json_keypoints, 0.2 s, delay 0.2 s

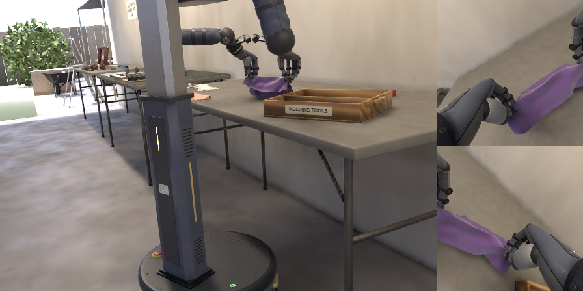R 485 -83 902, 8 7 -99, 99 -9 7, 0, tips 16 43 123, 22 57 126, 4 56 125, -12 50 121, -27 52 109. L 505 110 903, 7 -7 -99, -99 9 -8, 0, tips 17 -43 122, 22 -57 125, 4 -53 124, -13 -51 122, -28 -53 109. Base. Camera -1029 -1042 1086, 72 65 -25, 65 -75 -8
{"right": {"points": [475.7, -90.7, 1021.2, 475.3, -81.8, 901.1, 495.2, -83.7, 902.5], "thumb": [16.5, 43.0, 122.6], "index": [21.7, 57.1, 125.7], "middle": [4.2, 55.9, 125.1], "ring": [-12.4, 50.5, 121.4], "little": [-27.4, 52.0, 109.4]}, "left": {"points": [496.3, 118.9, 1022.6, 494.7, 110.9, 902.5, 514.5, 109.1, 904.0], "thumb": [16.5, -43.2, 122.3], "index": [21.7, -56.8, 125.4], "middle": [4.3, -53.5, 124.3], "ring": [-12.5, -51.0, 121.9], "little": [-28.0, -52.7, 109.4]}, "base": [0.0, 0.0, 0.000]}

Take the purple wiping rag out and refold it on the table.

{"right": {"points": [479.7, -90.6, 1001.0, 476.6, -81.6, 881.0, 496.5, -83.4, 882.0], "thumb": [16.5, 53.9, 118.4], "index": [20.6, 46.4, 121.7], "middle": [4.5, 51.7, 123.1], "ring": [-12.4, 51.1, 121.3], "little": [-27.4, 52.4, 109.4]}, "left": {"points": [500.6, 119.6, 1001.6, 495.5, 111.7, 881.5, 515.7, 109.9, 882.5], "thumb": [17.1, -53.3, 118.1], "index": [20.8, -48.1, 122.3], "middle": [4.5, -50.5, 122.9], "ring": [-12.5, -50.9, 121.9], "little": [-28.0, -53.1, 109.4]}}
